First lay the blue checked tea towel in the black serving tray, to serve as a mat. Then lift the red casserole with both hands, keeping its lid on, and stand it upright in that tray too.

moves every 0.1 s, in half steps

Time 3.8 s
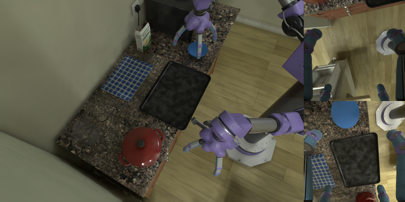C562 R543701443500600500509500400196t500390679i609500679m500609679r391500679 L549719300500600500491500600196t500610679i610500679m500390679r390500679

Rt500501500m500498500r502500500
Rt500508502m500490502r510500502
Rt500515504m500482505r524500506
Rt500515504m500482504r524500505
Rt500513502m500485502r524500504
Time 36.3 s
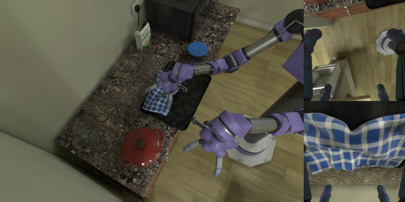C562 R492764405458589518414468460196t500368666i632501666m500610679r391500679 L549719300500600500491500600196t500610679i610500679m500390679r390500679

hold
hold
R502510499502500501500
hold
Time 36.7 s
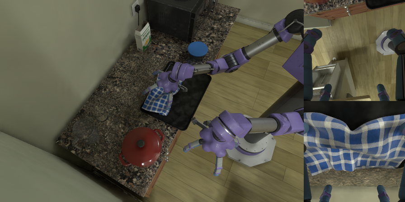C562 R492764405459590517414468460196t500368666i632501667m500610679r391500679 L549719300500600500491500600196t500610679i610500679m500390679r390500679

hold
R502512499
R508514498
R517512493505502503500
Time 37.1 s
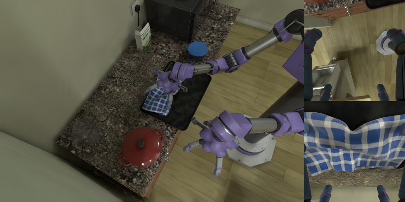C562 R493765405459590516414468460196t500368666i632502667m500610679r391500679 L549719300500600500491500600196t500610679i610500679m500390679r390500679

R528512488505504503500
R537510483505504505500
R543510482505504505500
R547510481505506505500
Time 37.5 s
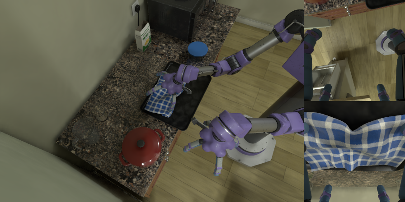C562 R499764402458589518413467462196t500368666i632503667m500610679r391500679 L549719300500600500491500600196t500610679i610500679m500390679r390500679

R548510480505506505500
R548510480505506505500
R548510480505506505500
R546510479
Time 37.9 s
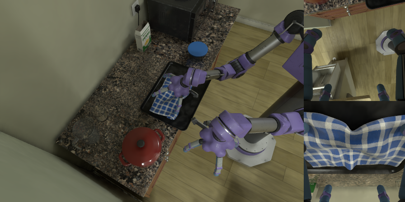C562 R509764398458588521412466466196t500368666i632504667m500610679r391500679 L549719300500600500491500600196t500610679i610500679m500390679r390500679

R545510481505504505500
R541510482505504505500
R536510486505504503500
R528512488505504503500
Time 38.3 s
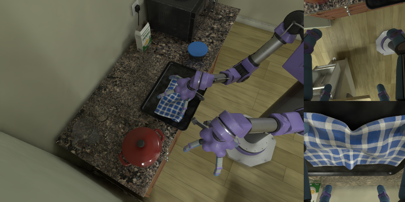C562 R517764395457588522412465468196t500369666i632504667m500610679r391500679 L549719300500600500491500600196t500610679i610500679m500390679r390500679

R519510495
hold
R504512501
hold
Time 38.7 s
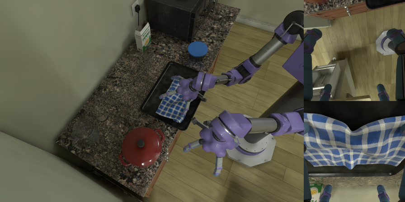C562 R519764394458588523412465469196t500369666i632504667m500610679r391500679 L549719300500600500491500600196t500610679i610500679m500390679r390500679

hold
hold
Li506500498r494500498
Li516500493r484500493
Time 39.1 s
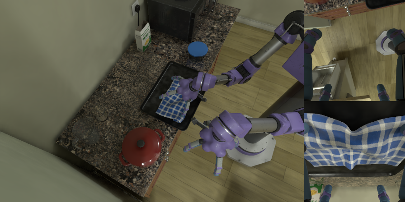C562 R519764394458588523411465469196t500369666i631504667m500610679r391500679 L549719300500600500491500600196t500610679i611500679m500390679r389500679

Li526500486r474500486
Li528500482r472500482
Li519500487r481500487
Li513500490r487500490
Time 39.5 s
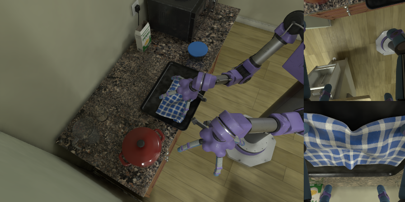C562 R519764394458588523411465469196t500369666i631504667m500610679r391500679 L549719300500600500491500600196t500610679i640500662m500390679r360500662

Li506500496r494500496
hold
R502508501t500523513i476496513 L499502498t500494500i501500499m500506500r499500499
R502492499t500529515i471495515 L497506488507498504500t500488500m500512500
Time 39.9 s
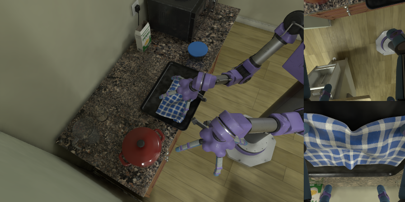C562 R519764394458588523411465469196t500371668i630504668m500610679r391500679 L549719300500600500491500600196t500608679i646500658m500391679r354500658

R500470500t500531515i468494515 L495510476515494508500t500488500m500512500
R497444497504500505500t500521508i476494510 L494516462523490514500t500491500m500511500
R494422487501502504500t500500501i490498504 L492522457531488521500t500494500m500511500
R488422464497502503500t500491497i505501498 L488526451534484524500t500495500m500511500
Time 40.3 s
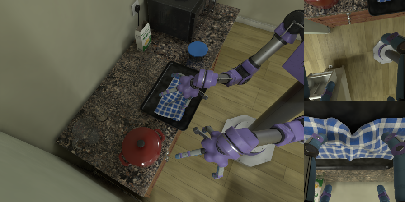C562 R519753392457587524412464469189t500402683i598497683m500610679r391500679 L547722294490598515486484598169t500595679i646500657m500407679r354500657

R480438443492502502500t500489496i511502496 L487526454532482524500t500495500m500511500
R474458430490502503500t500494497i510502496 L489526460532482524500t500493500m500511500
R472472423488504503500i506501498 L490528463532482526500t500492500m500511500
R472480416487504504500 L486530466533480528500t500492500m500511500
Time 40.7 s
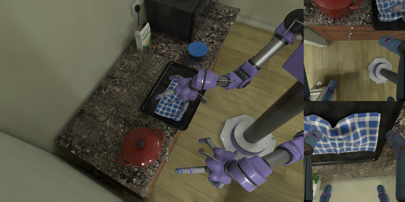C562 R513743378456588519412461473196t500391679i608500679m500610679r391500679 L544727285470589534479459589147t500587679i646500657m500420679r354500657

R474482416487502504500 L486530473531478529500t500492500m500512500
R474484416487502506500 L488530479530476527500t500492500m500512500
R472484416487502506500 L487532483530476527500t500492500m500512500
R474486416487500506500 L488534487532476526500t500492500m500512500
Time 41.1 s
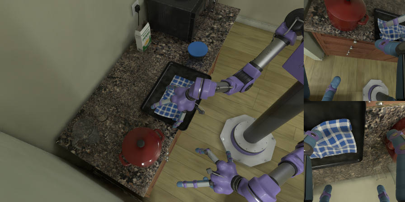C562 R508740360454588512412457479196t500391679i610500679m500610679r391500679 L540733281447572545475436573123t500577679i646500657m500434679r354500657

R474486416487500506500 L488534493533474528500t500492500m500512500
R474486416488502508500 L490534494533472528500t500489500m500512500
R474486416488502508500 L493532496530472527500t500489500m500512500
R476486415488500508500 L496530495530472527500t500488500m500513500
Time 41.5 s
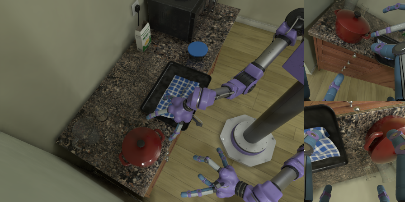C562 R502737342451587505414452484196t500391679i610500679m500610679r391500679 L537739280427549547477417551097t500565679i646500657m500448679r354500657

R476486415488500508500 L499528496532472526500t500488500m500513500
R478486421488500510500 L504526493530472525500t500487500m500513500
R480488427488500510500 L506522490527474524500t500487500m500513500
R485490438488500508500 L507516490524478520500t500487500m500506500
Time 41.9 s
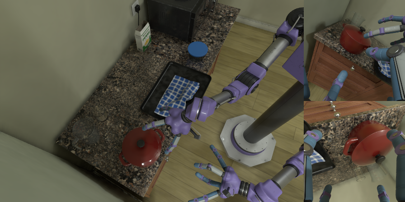C562 R497734325446584499416447489196t500391679i610500679m500610679r391500679 L537743278411525539485405528067t500549679i646500657m500463679r354500657

R486492450490500507500 L507514490519480515500t500487499m500506499
R490496463493500506500 L508510492513484511500t500487499
R492496473495500504500 L507506494508490508500t500496498i499500501m500508497r501500501
R496498485 L503502497505494505500t500487494i495500504m500525489r505500504
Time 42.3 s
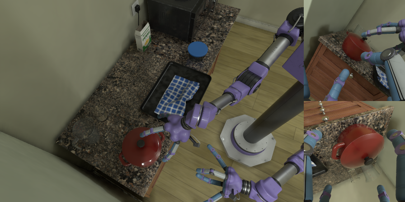C562 R495732317443582495418443492196t500390679i610500679m500610679r391500679 L538744275406514530491402516046t500535678i646500657m500469678r354500657

Lt500499500i500500501m500503499r500500501
L500500500t500487495i496500503m500514492r504500503
Lt500504504i503500498m500487506r497500498
L500500500t500503501i502500499m500495503r498500499
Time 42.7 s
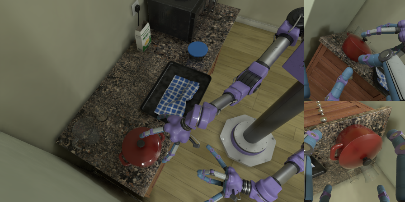C562 R495732316443582495418443492196t500390679i610500679m500610679r391500679 L539745275405513529491402515025t500526675i643500660m500482672r357500660

R493512496501500502500 Lt500496499i497500502m500506498r503500502
R481532485500498506500 Lt500501502i500500499m500494503r500500499
R467552480 Lt500501502i501500499
R459562487 Li504500497r496500497
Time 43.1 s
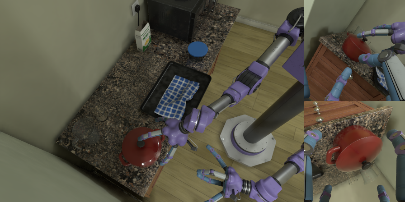C562 R491738313441581494420441492196t500391679i610500679m500610679r391500679 L539745275405513529491402515035t500529678i644500659m500475677r356500659

R455560494 Lr498500499
R459554495
R466542497 Lm500499500
R476532496
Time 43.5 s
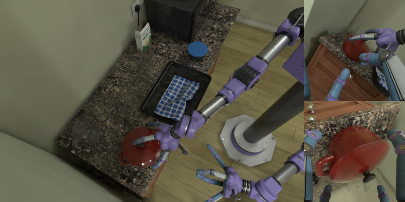C562 R483750312441581495420441491196t500391679i610500679m500610679r391500679 L539745275405513529491402515042t500531679i646500657m500470679r354500657

R485520498
R489510499
R494506500
hold
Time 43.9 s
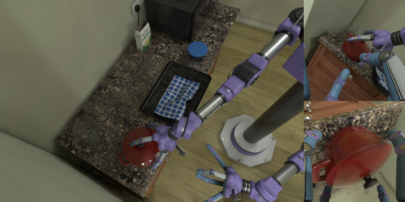C562 R480753312441580494420441492196t500391679i610500679m500610679r391500679 L539745275405513529491402515042t500531679i646500657m500470679r354500658

hold
hold
Rt500513500i488500500m500488500r511500500
hold
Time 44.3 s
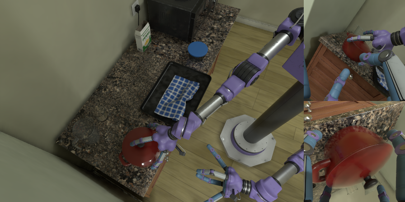C562 R480753312441580494420441492195t500393679i607500679m500607679r393500680 L539745275405513529491402515042t500531679i646500657m500470679r354500658

Rt500511500i489500500m500488500r503500500
Rt500506500i499500500m500489500r495500500
Rt500505500i502501500m500488500
Rt500504500m500488500
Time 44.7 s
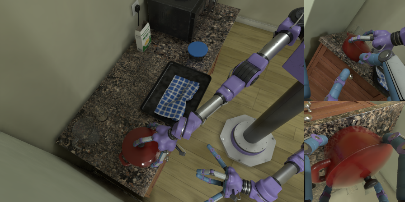C562 R480753312441580494420441491165t500407679i600500679m500591679r392500679 L539745275405513529491402515042t500531679i646500657m500470679r354500658

Rt500505500m500501500
Rt500506500
Rt500506500i501500500
hold
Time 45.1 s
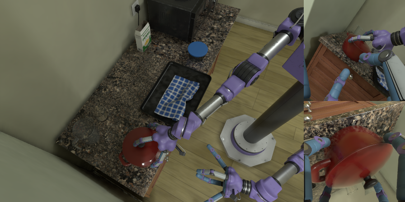C562 R480753312441580494420441491159t500413679i602500679m500592679r391500679 L539745275405513529491402515042t500531679i646500657m500470679r354500658

Rt500503500
hold
Rt500502500
Rt500492500i498500500m500499500r502500500
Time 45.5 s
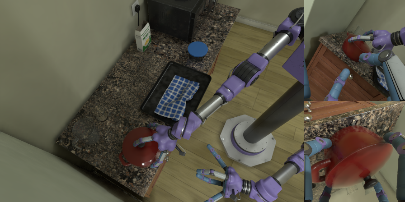C562 R480753312441580494420441491156t500416679i603500679m500592679r391500679 L539745275405513529491402515042t500531679i646500657m500470679r354500658

Rt500495501i491500502m500492501r509500503
Rt500495500i496500500m500496500r505500500
Rt500506500i494500500m500496500r499500500
Rt500506499i501500499m500502499
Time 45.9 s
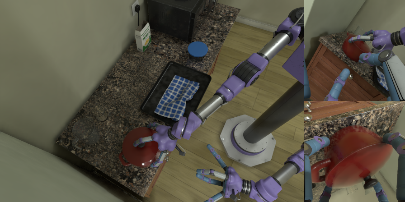C562 R480753312441580494420441491159t500411679i600500679m500590679r393499679 L539745275405513529491402515042t500531679i646500657m500470679r354500658

Rm500501500
Rt500502500i502500500m500501500
Rt500502500
Rt500494501i492500502m500493501r506501502
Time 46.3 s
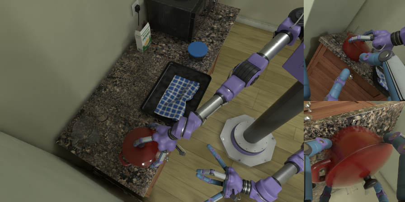C562 R480753312441580494420441491155t500417679i601500678m500591679r392500679 L539745275405513529491402515042t500531679i646500657m500470679r354500658

Rt500501501i481500503m500483501r517500504
Rt500495500i499500500m500499500r504500500
Rt500504499m500501500r498500499
Rm500502500
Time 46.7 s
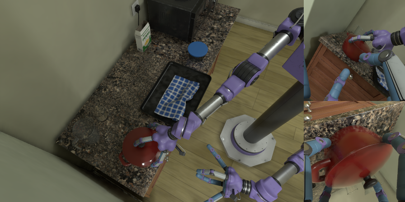C562 R480753312441580494420441491156t500414679i600499679m500589679r393499679 L539745275405513529491402515042t500531679i646500657m500470679r354500658

hold
Rt500503500
Rr500501500
hold
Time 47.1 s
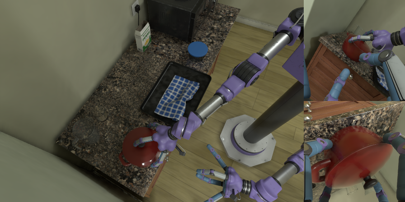C562 R480753312441580494420441491152t500419679i600500679m500590679r392499679 L539745275405513529491402515042t500531679i646500657m500470679r354500658

hold
hold
hold
Rt500494501i491500502m500492501r509500503
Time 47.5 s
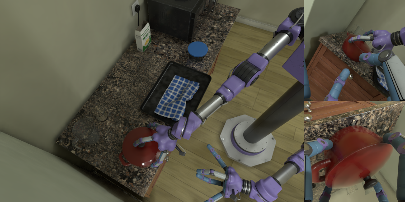C562 R480753312441580494420441491152t500419679i600500679m500590679r392500679 L539745275405513529491402515042t500531679i646500657m500470679r354500658

Rt500501501i480500503m500481501r520500505
Rt500509501i470500503m500472500r531500506
Rt500512500i471501503
Rt500508500m500475500
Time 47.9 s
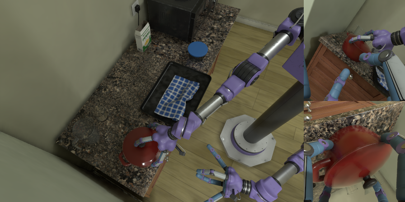C562 R480752312441580494420441491145t500421680i597496679m500585679r394497679 L539745275405513529491402515042t500531679i646500657m500470679r354500658

Ri472505503r529504506
hold
hold
hold
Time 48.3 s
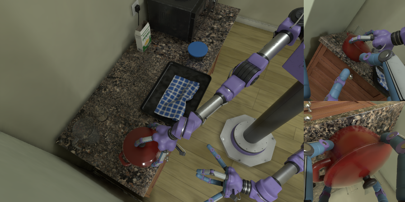C562 R480752312441580494420441491144t500422680i597496679m500585679r395497679 L539745275405513529491402515042t500531679i646500657m500470679r354500658

R502502499
R504502501i472506503
R505504503498498501500
R505502505498494501500t500505500i471506503m499475500r529504505
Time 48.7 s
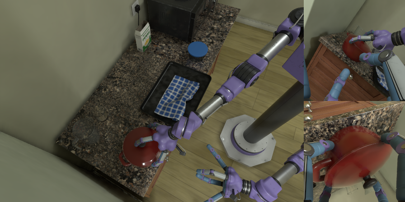C562 R481753312441580494420441491144t500423680i597497679m501586680r395498680 L539745275405513529491402515042t500531679i646500657m500470679r354500658

R507502509500490500500t500504500
R508502512500488500500
R511502516498484501500r529504505
R512502520498482501500
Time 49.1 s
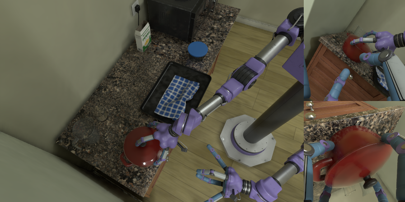C562 R482752314442581489421441485144t500423680i598498679m501586680r395498680 L539745275405513530491402515042t500531679i646500657m500470679r354500658

R513502523499478502500i472504503m499473500r528505505
R511502526501474502500
R510502528500472500500
R509502531498470501500i471505502
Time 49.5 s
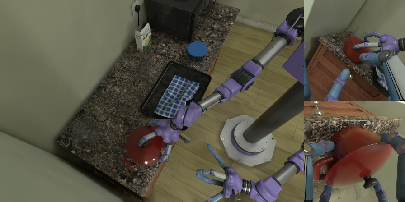C562 R484753318444581479425441471144t500424680i598498679m501587680r396498680 L539745275405513530491402515042t500531679i646500657m500470679r354500658

R509502533498468501500r527505505
R508502535500464500500m498474500
R508502535500462500500r527505505
R506502536498462501500r526506505
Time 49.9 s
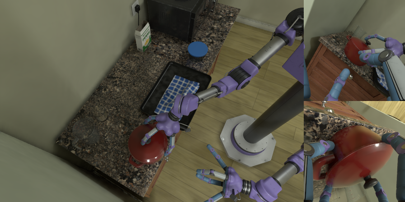C562 R486753323451581467434441454144t500424680i598498679m501587680r396498680 L539745275405513530491402515042t500531679i646500657m500470679r354500658

R506502536498460501500
R504500536498458499500i470505503
R503500534498456499500m500473500r527507505
R501500533498456501500i472505503
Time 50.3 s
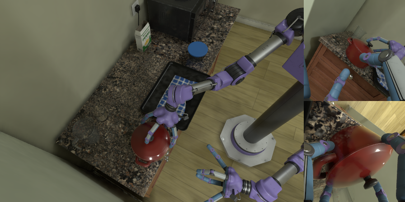C562 R488753328462580454450441437145t500424680i597498679m500588680r396499680 L539745275405513530491402515042t500531679i646500657m500470679r354500658

R500500531498458501500
R500500529499458498500i472505502
R499500527499458498500i471505502
R499500525498460499500r528507505
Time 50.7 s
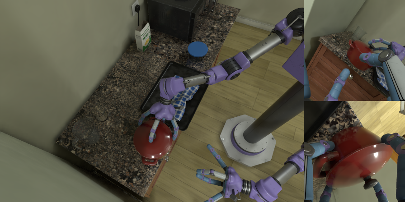C562 R488753333477581446469441425145t500424680i596499680m499589680r395499680 L539745275405513529491402515042t500531679i646500657m500470679r354500658

R498500523498462499500r528507505
R500500521498464499500i472505502m502472500r527507505
R499500519498466499500t500502500
R499500517500468500500i473505502r528507505
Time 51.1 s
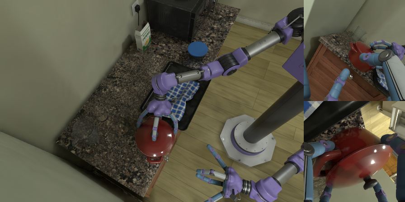C562 R489753336490580441487440421146t500424680i595499680m499589680r394500679 L539745275405513529491402515042t500531679i646500657m500470679r354500658

R499500513500470500500
R499500511499474498500i474505502
R499500511499478498500m504472500
R501500510500482500500r529508506
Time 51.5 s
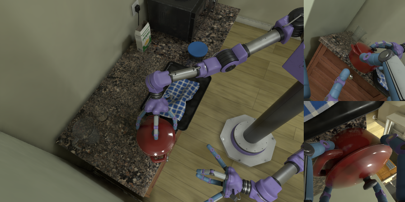C562 R488753338499580440499440420146t500424680i594499680m498589680r393500679 L539745275405513529491402515042t500531679i646500657m500470679r354500658

R502498508500486500500i475506502
hold
Rm504471500
Rm504472500r530508506
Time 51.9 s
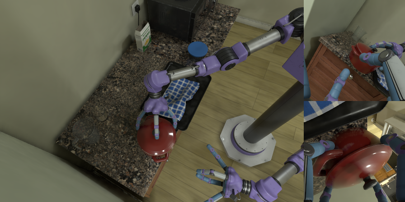C562 R488753338502580440503440420146t500424680i594499680m498589680r393500679 L539745275405513529491402515042t500531679i646500657m500470679r354500658

Rt500501500
Rt500494500i504500500m500505500r492500497
Rt500493500r490500496
Rt500493500m500506500r490500496
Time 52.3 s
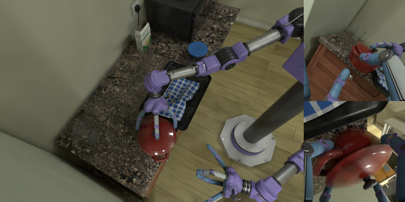C562 R488753339502580440503440420153t500419680i596499680m498592680r389500678 L539745275405513529491402515042t500531679i646500657m500470679r354500658

Ri504500500m500506500r492500497
Rt500494500i505501499m501505500r498500500
Rt500493499i506501499m501505499r502500501
Rt500490499i506501498m501505499
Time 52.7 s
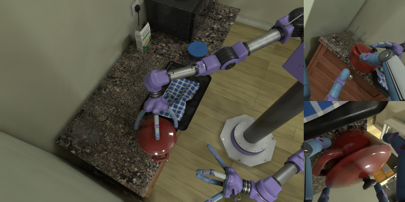C562 R488753339503580440504440420166t500412680i602499680m499598680r383500676 L539745275405513529491402515042t500531679i646500657m500470679r354500658

Rt500491499i505500499m501504499
Ri505500499
hold
Ri504500499
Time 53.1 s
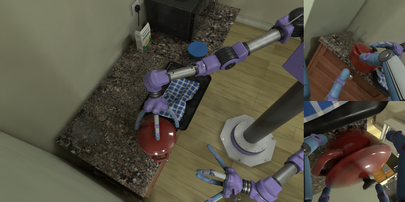C562 R488753339503580440504440420179t500404679i608500678m500601679r385500676 L539745275405513529491402515042t500531679i646500657m500470679r354500658

Ri504500499
hold
R500500500500502500500t500501500i503500499
R501500498502508499500i503500499
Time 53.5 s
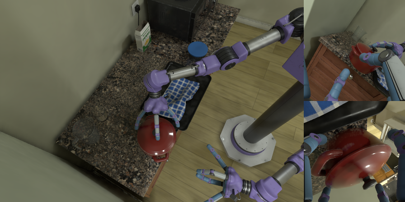C562 R488753339503580440504440420179t500403679i611500677m500602679r385500676 L539745275405513529491402515042t500531679i646500657m500470679r354500658

R502500493506518500500t500502500
R507496490510530499500i502500500
R512496490512536499500
R514498492508540500500
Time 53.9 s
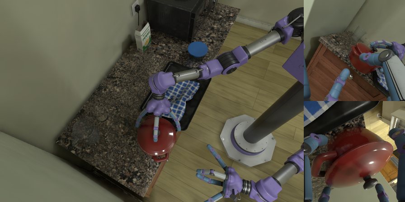C562 R489752337492584446487445417177t500405679i614500677m500602679r385500676 L539745275405513530491402515042t500531679i646500657m500470679r354500658

R517500493502540499500
R517502495500534500500
R513500494500526500500
R507500496500518500500
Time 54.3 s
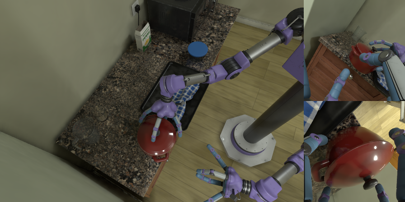C562 R492752336479584451467446422177t500405679i614500677m500602679r385500676 L539745275405513530491402515042t500531679i646500657m500470679r354500658

R504500499500510500500
R502500499500504500500
R501500498
hold
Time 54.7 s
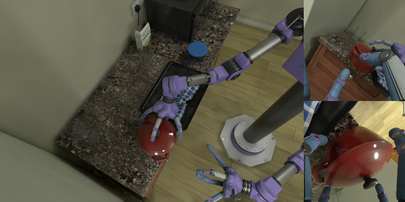C562 R493752336476584452463446424177t500405679i614500677m500602679r385500676 L539745275405513529491402515042t500531679i646500657m500470679r354500658

hold
hold
Rt500504500i484500502m500488500r518500503
hold
